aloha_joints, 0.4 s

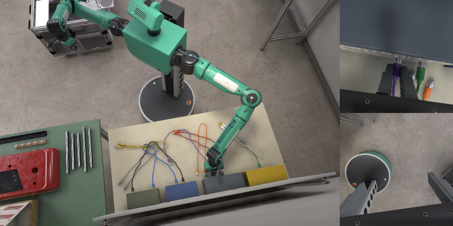R joints 47 89 -15 128 -69 115 -136, 346 -434 375, 0 0 -100, 0 -100 0, 110. L joints 94 90 -118 95 64 -52 60, 493 694 69, 31 28 -91, 68 -74 0, 13. Torso joints 675. Base. Camera 729 568 1546, -28 -21 -94, -53 84 -3
[1.642, 1.571, -2.055, 1.662, 1.123, -0.900, 1.056, 0.12, 0.821, 1.552, -0.262, 2.242, -1.208, 2.007, -2.379, 1.00, 0.675, 0.000, 0.000, 0.000]

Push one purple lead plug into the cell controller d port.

[1.641, 1.581, -2.051, 1.681, 1.098, -0.903, 1.074, 0.26, 0.821, 1.557, -0.261, 2.244, -1.206, 2.003, -2.380, 1.00, 0.675, 0.000, 0.000, 0.000]
